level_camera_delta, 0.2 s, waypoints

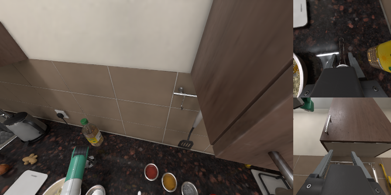R 227 288 -60, 11 -74 67, 99 3 -13, 60. L -435 735 240, -45 88 18, 27 -7 96, 40. Base. Camera 772, 0 64 77, 100 0 0

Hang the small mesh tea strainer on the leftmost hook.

R500500500 L500514501500500500500
